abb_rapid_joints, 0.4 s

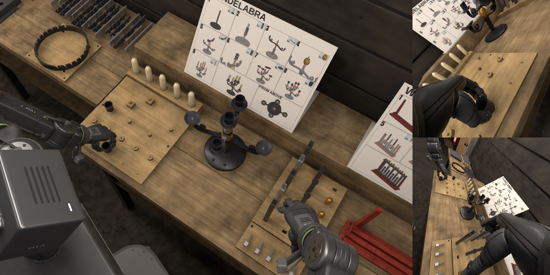R joints -40 118 43 109 131 -51 -35, 471 -225 324, 0 0 -100, 44 90 0, 81, tips 13 -10 103, 18 89 104, 3 89 105, -11 90 102, -24 88 86. L joints 73 104 -132 135 -9 -33 86, 267 358 31, 0 0 -100, -100 3 0, 22, tips 12 -22 104, 21 -57 105, 5 -57 105, -8 -35 47, -18 -34 43. Torso joints 784. Base. Camera 188 -290 1190, 28 37 -89, 80 -59 1
T_ROB_R: MoveAbsJ [-39.8,118.1,43.3,109.5,130.6,-50.8,-35.1], vmax, fine, tool0;
T_ROB_R: g_MoveTo 80.6;
T_ROB_R: Set_thumb [12.5,-10.3,103.3];
T_ROB_R: Set_index [17.7,89.0,104.3];
T_ROB_R: Set_middle [3.3,89.5,105.3];
T_ROB_R: Set_ring [-10.5,89.9,102.2];
T_ROB_R: Set_little [-23.7,87.9,85.8];
T_ROB_L: MoveAbsJ [73.0,103.9,-131.8,135.1,-8.8,-33.2,86.4], vmax, fine, tool0;
T_ROB_L: g_MoveTo 22.3;
T_ROB_L: Set_thumb [12.2,-22.3,104.1];
T_ROB_L: Set_index [20.5,-57.2,105.1];
T_ROB_L: Set_middle [4.9,-57.2,104.7];
T_ROB_L: Set_ring [-8.3,-35.4,47.3];
T_ROB_L: Set_little [-18.1,-33.8,43.2];
Set_torso [783.9];
Set_base [0.0,0.0,0.0];

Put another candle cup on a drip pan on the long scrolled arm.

T_ROB_R: MoveAbsJ [-39.7,118.1,43.3,109.5,130.6,-50.8,-35.1], vmax, fine, tool0;
T_ROB_L: MoveAbsJ [66.6,107.7,-121.4,139.3,-0.8,-33.0,79.9], vmax, fine, tool0;
T_ROB_L: g_MoveTo 7.4;
T_ROB_L: Set_thumb [14.6,-43.6,97.2];
T_ROB_L: Set_index [18.7,-45.4,101.8];
T_ROB_L: Set_middle [4.7,-47.6,101.2];
T_ROB_L: Set_ring [-8.4,-35.5,46.9];
T_ROB_L: Set_little [-17.8,-33.9,43.3];
